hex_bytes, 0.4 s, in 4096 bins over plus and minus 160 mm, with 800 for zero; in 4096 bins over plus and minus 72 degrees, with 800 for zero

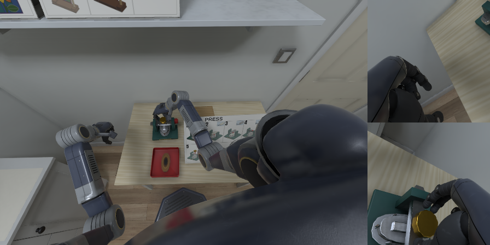R -128 663 455, 1 100 0, -96 1 26, 48, tips 15 15 124, 24 78 126, 6 78 126, -10 41 65, -22 40 59. L -367 595 299, -8 99 -6, 6 -5 -100, 23, tips 15 -21 124, 15 -73 125, 6 -44 74, -10 -40 66, -21 -39 60. Base. Head -27 57. Camera 788, 0 84 55, 100 0 0

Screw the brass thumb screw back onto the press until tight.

7F58028087FA7EE2F17EC8008008008008008008008008008008008008097F5814800800800800800800C4A800800800800800800800800800800800800800800800800800800800800
